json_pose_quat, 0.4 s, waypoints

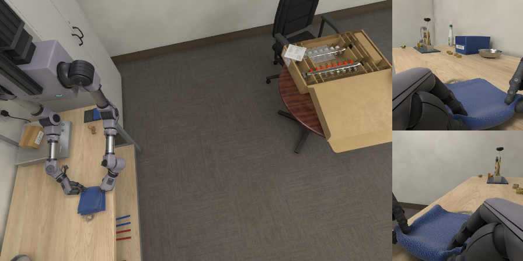R 451 -50 31, 9 65 -75, 97 12 22, 0, tips 13 35 125, 21 52 126, 5 45 63, -12 43 56, -28 40 51. L 448 69 33, 8 -65 -76, -97 13 -22, 0, tips 13 -39 126, 21 -58 127, 5 -45 66, -12 -42 59, -28 -39 54. Base. Camera 776 785 1386, -45 -5 -89, 7 99 -9
{"right": {"position": [0.451, -0.050, 0.031], "rotation": [0.183, -0.590, -0.726, -0.302], "gripper": 0.000, "thumb": [0.013, 0.035, 0.125], "index": [0.021, 0.052, 0.126], "middle": [0.005, 0.045, 0.063], "ring": [-0.012, 0.043, 0.056], "little": [-0.028, 0.040, 0.051]}, "left": {"position": [0.448, 0.069, 0.033], "rotation": [0.183, 0.587, -0.730, 0.298], "gripper": 0.000, "thumb": [0.013, -0.039, 0.126], "index": [0.021, -0.058, 0.127], "middle": [0.005, -0.045, 0.066], "ring": [-0.012, -0.042, 0.059], "little": [-0.028, -0.039, 0.054]}, "base": [0.000, 0.000, 0.000]}

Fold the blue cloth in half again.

{"right": {"position": [0.440, -0.050, 0.028], "rotation": [0.184, -0.589, -0.727, -0.301], "thumb": [0.016, 0.051, 0.120], "index": [0.020, 0.037, 0.120], "little": [-0.027, 0.039, 0.051]}, "left": {"position": [0.437, 0.069, 0.029], "rotation": [0.183, 0.586, -0.731, 0.298], "thumb": [0.015, -0.051, 0.123], "index": [0.020, -0.046, 0.123], "ring": [-0.012, -0.042, 0.058]}}
